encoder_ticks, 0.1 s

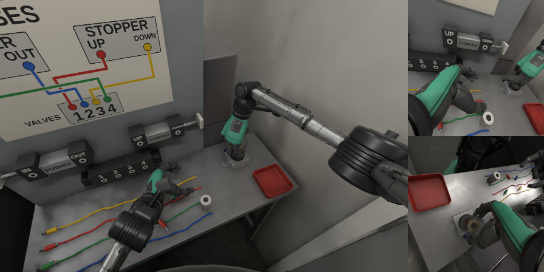R joints 60 20 -66 56 73 -89 -116, 533 -148 108, 33 -20 -92, -76 52 -39, 50, tips 15 14 124, 24 80 125, 6 79 125, -10 43 56, -22 42 51. L joints -28 13 -24 130 -18 -43 83, 366 50 149, 40 -64 -65, -85 -53 0, 66, tips 15 -6 124, 24 -88 126, 6 -87 125, -10 -40 66, -22 -39 59. Torso joints 462. Base. Head -2 47. Camera 82 -3 641, 68 -2 -73, -3 -100 0
2733,2278,1299,2682,2883,1034,727,50,15,14,124,24,80,125,6,79,125,-10,43,56,-22,42,51,1730,2199,1779,3528,1848,1563,2992,66,15,-6,124,24,-88,126,6,-87,125,-10,-40,66,-22,-39,59,462,0,0,2048,2026,2582

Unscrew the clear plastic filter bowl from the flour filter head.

2746,2292,1256,2722,2865,991,475,35,18,45,117,22,62,122,6,63,120,-10,43,56,-21,41,51,1726,2199,1778,3531,1844,1564,2992,66,15,-6,124,24,-87,126,6,-87,125,-11,-40,66,-21,-39,59,462,0,0,2048,2025,2582
